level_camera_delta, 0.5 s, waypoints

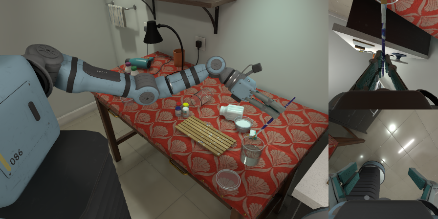R 143 461 82, 0 100 0, -7 0 -100, 120. L 317 429 552, 75 45 -48, 43 21 88, 6. Camera 651, -4 59 81, 100 7 0

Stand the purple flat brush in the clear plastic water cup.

R500550500 L500500500500500500494
